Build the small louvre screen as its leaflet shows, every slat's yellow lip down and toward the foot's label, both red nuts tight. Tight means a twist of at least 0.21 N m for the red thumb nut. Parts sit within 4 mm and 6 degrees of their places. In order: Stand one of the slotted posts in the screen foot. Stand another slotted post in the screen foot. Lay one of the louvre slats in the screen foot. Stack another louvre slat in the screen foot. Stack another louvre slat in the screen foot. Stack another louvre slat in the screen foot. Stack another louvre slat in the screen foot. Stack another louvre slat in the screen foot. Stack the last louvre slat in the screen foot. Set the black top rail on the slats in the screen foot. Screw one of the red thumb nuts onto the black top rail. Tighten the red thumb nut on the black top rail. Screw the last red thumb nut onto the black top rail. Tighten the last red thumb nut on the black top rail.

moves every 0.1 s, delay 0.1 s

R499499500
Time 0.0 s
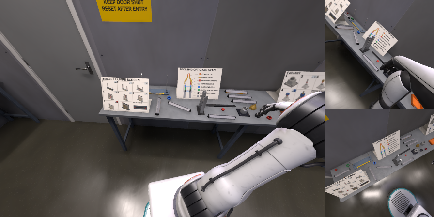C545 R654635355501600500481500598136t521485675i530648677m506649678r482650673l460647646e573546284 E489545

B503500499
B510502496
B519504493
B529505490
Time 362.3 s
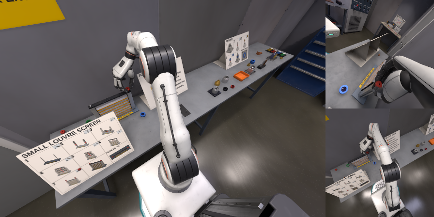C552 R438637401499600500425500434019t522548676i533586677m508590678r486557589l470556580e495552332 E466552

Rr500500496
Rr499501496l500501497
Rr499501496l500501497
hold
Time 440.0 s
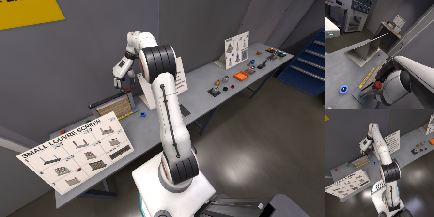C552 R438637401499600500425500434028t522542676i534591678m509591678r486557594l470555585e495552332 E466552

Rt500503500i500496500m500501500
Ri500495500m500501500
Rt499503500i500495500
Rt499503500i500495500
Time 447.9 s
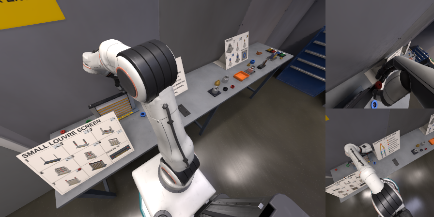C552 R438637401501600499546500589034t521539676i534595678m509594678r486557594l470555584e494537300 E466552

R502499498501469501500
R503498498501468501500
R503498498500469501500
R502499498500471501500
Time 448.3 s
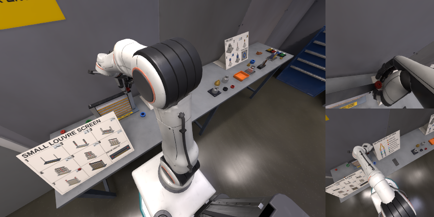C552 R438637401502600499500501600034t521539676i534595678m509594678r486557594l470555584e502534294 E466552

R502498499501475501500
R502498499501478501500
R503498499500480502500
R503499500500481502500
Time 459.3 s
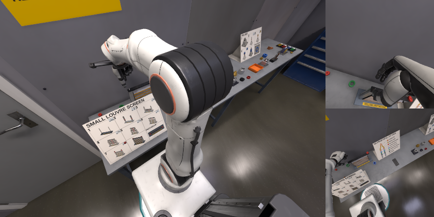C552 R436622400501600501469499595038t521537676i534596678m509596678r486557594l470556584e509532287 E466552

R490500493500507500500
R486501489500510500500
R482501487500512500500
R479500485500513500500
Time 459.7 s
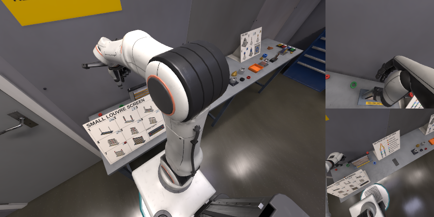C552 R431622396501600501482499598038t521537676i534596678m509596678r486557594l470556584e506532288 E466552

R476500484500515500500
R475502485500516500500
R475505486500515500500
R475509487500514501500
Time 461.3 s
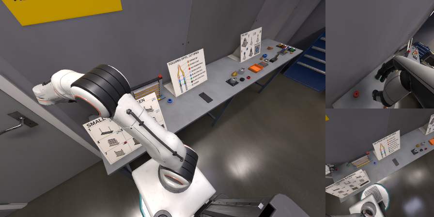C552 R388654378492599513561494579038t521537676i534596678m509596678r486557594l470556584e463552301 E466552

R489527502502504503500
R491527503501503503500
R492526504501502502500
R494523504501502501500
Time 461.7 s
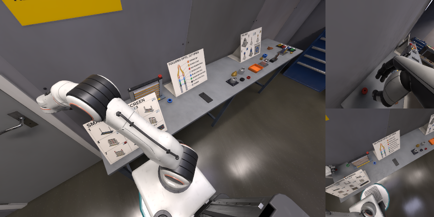C552 R382668379490598516567495574038t521537676i534596678m509596678r486557594l470556584e453562305 E466552

R495522504501502502500
R496519503
R496514502
R497508501
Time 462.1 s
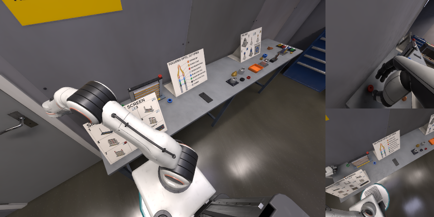C552 R379678381489598518569495572038t521537676i534596678m509596678r486557594l470556584e449568306 E466552

R499505501501501501500
hold
hold
hold
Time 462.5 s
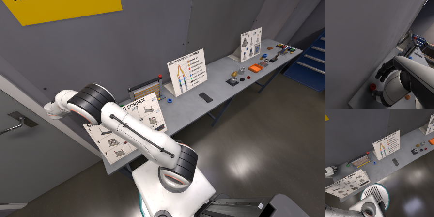C552 R378680381488598519570495571038t521537676i534596678m509596678r486557594l470556584e448570307 E466552

R501500500499499500500
R500501501
R500502502499500501500
R500503502498500502500
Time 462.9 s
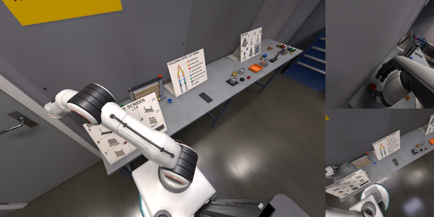C552 R377681381488598518569495572038t521537676i534596678m509596678r486557594l470556584e448570307 E466552

R501505502497500502500
R501507502497500502500
R499507503498500502500
R499506503498500502500
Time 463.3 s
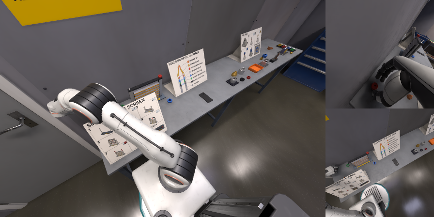C552 R377684382486598514569500572038t521537676i534596678m509596678r486557594l470556584e448571309 E466552

R500506503498500502500
R501505503
R501505501
R500505500
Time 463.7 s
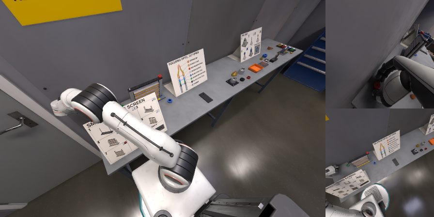C552 R376687383484598512569503572038t521537676i534596678m509596678r486557594l470556584e447573310 E466552

R500505500
R500504500
R501502500
R501500500
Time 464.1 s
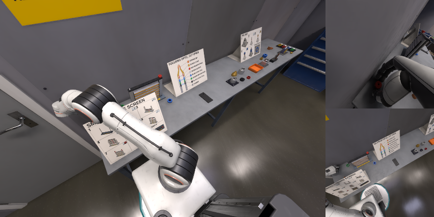C552 R376689384484598512570503572038t521537676i534596678m509596678r486557594l470556584e447574311 E466552

hold
R501500500
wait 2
R502500500499500499500t501504500i500495500m500495500
R503501499
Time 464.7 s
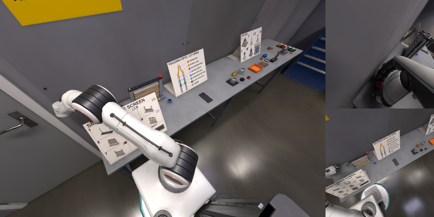C552 R376689384485598511569503572036t521538676i534595678m509595678r486557594l470556584e446574311 E466552

Rt500504500i500495500m500495500
R502500499500500500500t500503500i500495500m500496500
Rt500503500i500495500m500496500
Rt500503500i500495500m500496500
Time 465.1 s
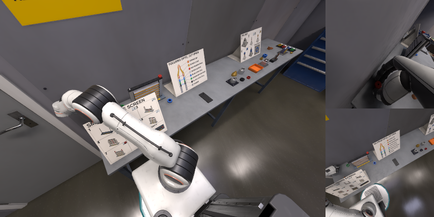C552 R376690384485598511569502572026t521542676i534589678m509589677r486557594l470556584e446574311 E466552

Rt500503500i500495500m500496500
Rt500499500i500495500m500501500
Rt500501500i499499500m500501500
Rt500507499i499498499m500498500r500500499l500500499
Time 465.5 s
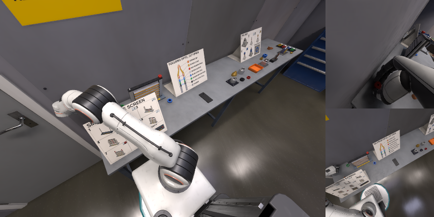C552 R376690384485598511569502572022t521542677i534584679m509587677r486557594l470556584e446575311 E466552

Rt501512497i499496498m500496499r500500496l501500496
Rt501513497i499494498m500494499
Rt501513497i499493498m499494498r500500496l501501496
Rt501513496m499493497r500500496l501501496
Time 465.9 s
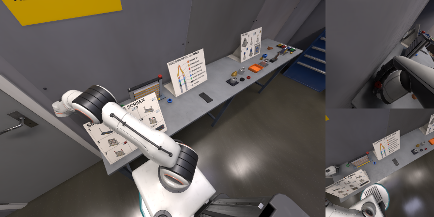C552 R376690384485598511569502572019t522545676i534584678m509586678r486557590l470556581e446575311 E466552

Rr500500496
Rm500494498r499501496l500501497
Rr499501496l500501497
hold
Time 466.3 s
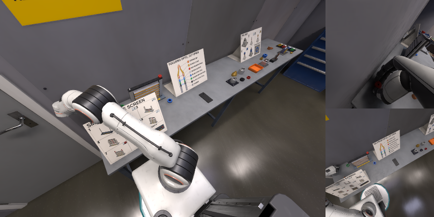C552 R376690384485598511569502572019t522545676i534584678m509586677r486558584l470558576e446575311 E466552

R501498499r500501496l500501497
R501497499
R502495500
R503494499r499502499l500501499
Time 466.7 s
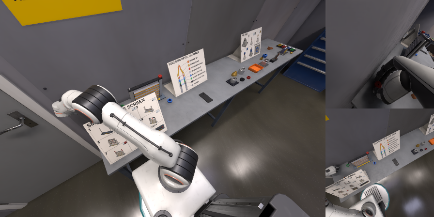C552 R376689383485598511569502572019t522545676i534584678m509586678r486558581l469559573e446574311 E466552

R503493498
R502492497
R502491497t500512497r500502499
R503492498
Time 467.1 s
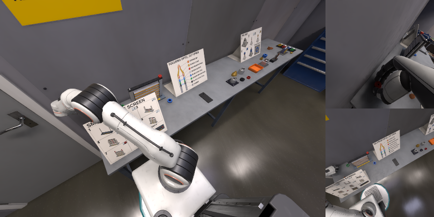C552 R377686382485598511569502572019t522545676i534584678m509586678r485560580l469560572e448572310 E466552

R503493498
R502494498
R502495498
hold
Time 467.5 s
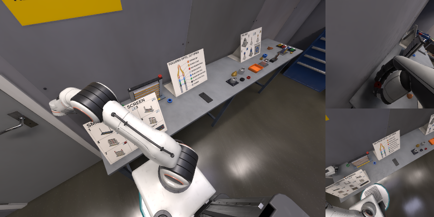C552 R378684382485598511569502572019t522545676i534584678m509586678r486561579l469560572e449570309 E466552

hold
hold
R502497500500499500500
R503494499500498500500
R505490499500497500500
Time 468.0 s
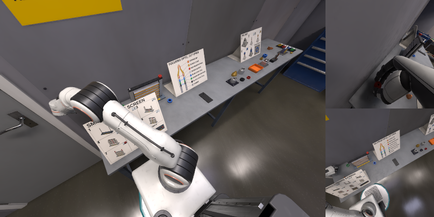C552 R378683381485598511568502573019t522545676i534584678m509586678r486561579l469560572e449569309 E466552

R506486498500496500500
R508481497500494499500
R509476497499493499500
R511473497499492500500
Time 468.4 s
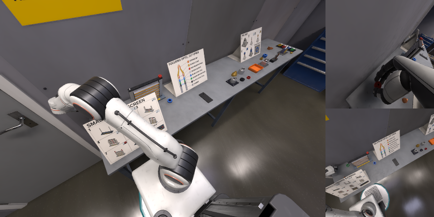C552 R380676381485598510563502578019t521545676i534584678m509586678r486561579l469560572e453564307 E466552

R512470498500490500500
R514469498500488499500
R515470499499488498500
R519470501499488499500
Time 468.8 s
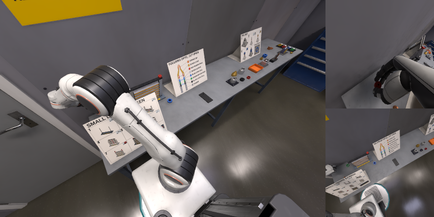C552 R386662380485599506547502588019t521545676i534584678m509586678r486561579l469560572e466551303 E466552

R522470503500487499500
R524470504500486499500
R524469505499485499500
R524470505499485499500
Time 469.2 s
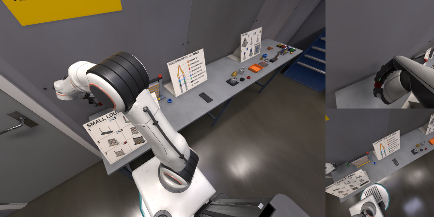C552 R395650382485599502527502596019t521545676i534584678m509586678r486561579l469560572e480541299 E466552

R524470506500485499500
R524472506500485500500
R523474506500485500500
R522477506500485499500
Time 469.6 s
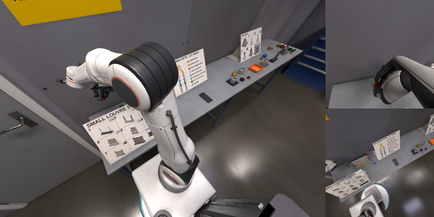C552 R405638384486599498503502600019t521545676i534584678m509586678r486561579l469560572e494535294 E466552

R519483506500485499500
R518488507499485500500
R518490509499484500500
R517491509500484500500
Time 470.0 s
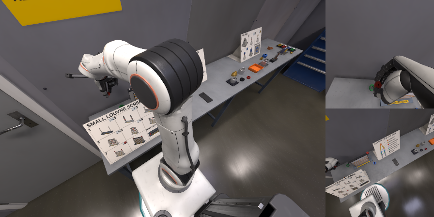C552 R412632387488599495482503598019t521545676i534584678m509586678r486561579l469560572e500534292 E466552

R516493508500484501500
R517493508500484501500
R518493509500484500500
R517494509500484500500
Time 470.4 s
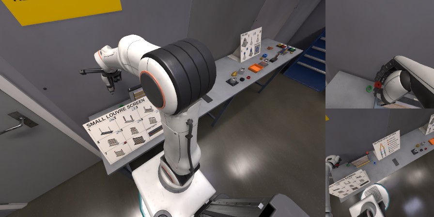C552 R419629392490599492455503590019t521545676i534584678m509586678r486561579l469560572e505533291 E466552

R517495508500484500500
R516495507500484500500
R515495507500484501500
R514496507500484501500
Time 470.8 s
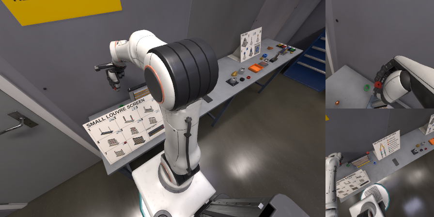C552 R426627395492599490435502576019t521545676i534584678m509586678r486561579l469560572e506533293 E466552

R515496506499484500500
R514496506499484500500
R512497506500483500500
R510498506500484500500
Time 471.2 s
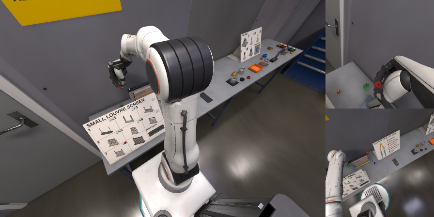C552 R431626398495599489418502557019t521545676i534584678m509586678r486561579l469560572e505534299 E466552

R509499506499484500500
R507501504499484500500
R506502503499484500500
R506502503499484500500
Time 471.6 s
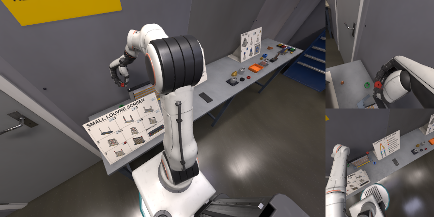C552 R434626400498599487406502535019t521545676i534584678m509586678r486561579l469560572e504537307 E466552

R506501504500484500500
R505501504500484500500
R505502503499484500500
R506502502499484500500
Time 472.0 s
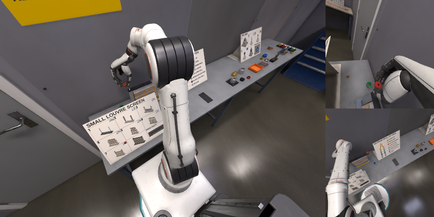C552 R436627402501599487401502510019t521545676i534584678m509586678r486561579l469560572e502541316 E466552

R506501502499484500500
R506500502499484500500
R506501503499485499500
R505502503500486499500
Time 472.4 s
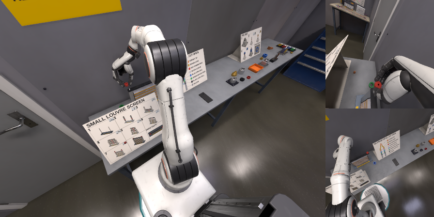C552 R438627403503599488401502488019t521545676i534584678m509586678r486561579l469560572e501544322 E466552

R505502502500487500500
R504501501499489500500
R503500500499491499500
R502500500499494499500
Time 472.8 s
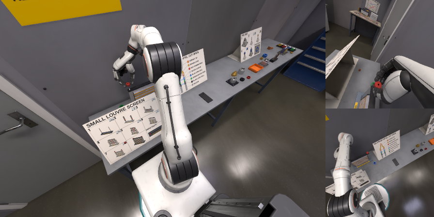C552 R440628404506599489405502469019t521545676i534584678m509586678r486561579l469560572e498549329 E466552

R501499499500497500500
R501499499500499500500
hold
hold
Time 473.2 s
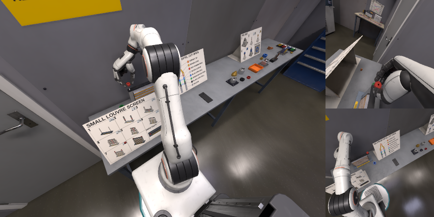C552 R440628404506599489406502466019t521545676i534584678m509586678r486561579l469560572e498550330 E466552

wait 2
R501500499
R501501500499500500500t500512497m500493497
R501502500499502500500
R501503500498503500500
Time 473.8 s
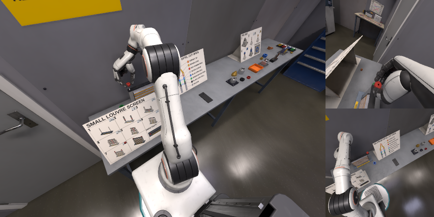C552 R440629404507599487406502466019t521545676i534584678m509586677r486561579l469560572e498551331 E466552

R501503499498503500500
R500504500498504500500
R500504500498504500500
R501505500498504501500
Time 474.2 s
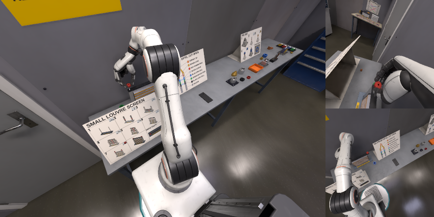C552 R440631404506598484404501472019t521545676i534584678m509586677r486561579l469560572e498551332 E466552

R501504501498504501500
R501503501498503500500
R501501500499502500500
R500500499
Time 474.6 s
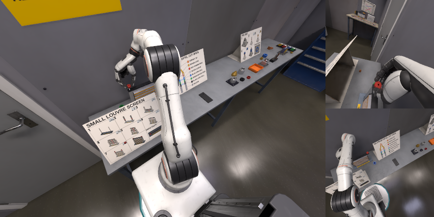C552 R440633404505598480403500476019t521545676i534584678m509586677r486561579l469560572e498552333 E466552

R500499499
R500499499500500500500
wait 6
R501500498
R501500497
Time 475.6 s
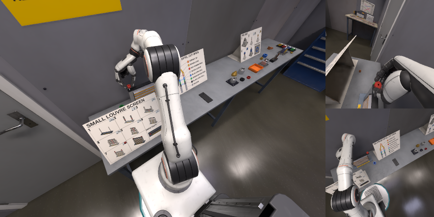C552 R440633404505598480403500477019t521545676i534584678m509586677r486561579l469560572e498552332 E466552

hold
hold
R501501498
hold
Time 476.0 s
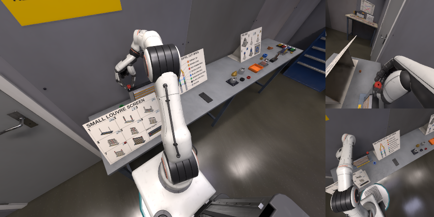C552 R440633404505598480403500477019t521545676i534584678m509586677r486561579l469560572e498552332 E466552

R500501498
R500501499
hold
R501501500
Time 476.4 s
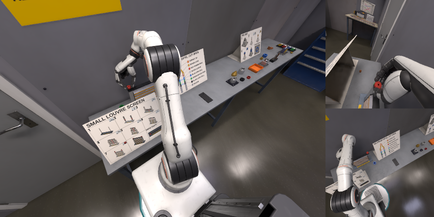C552 R440634403505598480403500477019t521545676i534584678m509586677r486561579l469560572e498552332 E466552

hold
hold
hold
hold
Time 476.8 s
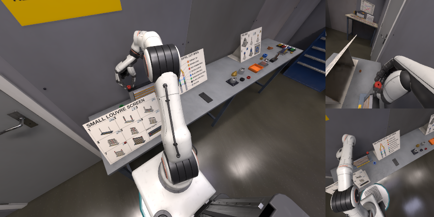C552 R440634404504598480403500477019t521545676i534584678m509586677r486561579l469560572e498552332 E466552

hold
R501501500
hold
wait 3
R501500500
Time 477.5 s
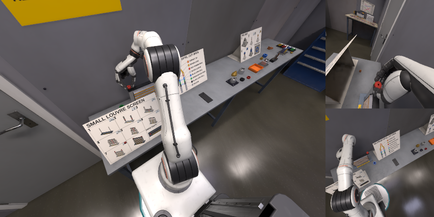C552 R440634404504598480403500477019t521545676i534584678m509586677r486561579l469560572e498552333 E466552

hold
hold
R501498499
hold
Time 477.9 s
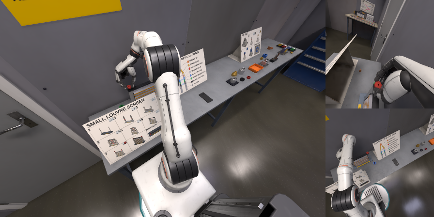C552 R440634404505598480403500477019t521545676i534584678m509586677r486561579l469560572e498552333 E466552

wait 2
R500500499
hold
R500501499
hold
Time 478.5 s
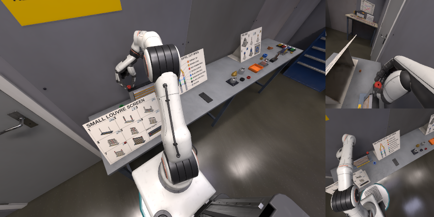C552 R440634404505598480403500477019t521544676i534583678m509586677r486561579l469560572e498552332 E466552

R501501499
hold
hold
hold
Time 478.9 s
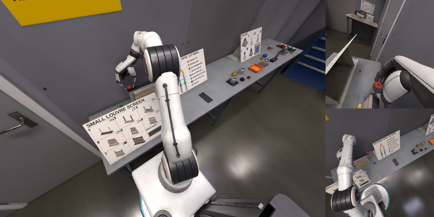C552 R440635404505598480403500477019t521544676i534584678m509586677r486561579l469560572e498552333 E466552

hold
R501500499
R501501499
R501501498
R501501498
R501501498
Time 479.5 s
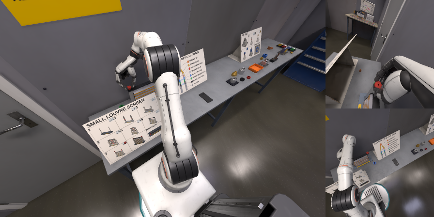C552 R440635404505598480403500477019t521545676i534583678m509586677r486561579l469560572e498552333 E466552

R501502499
R500501499
R500500498
hold
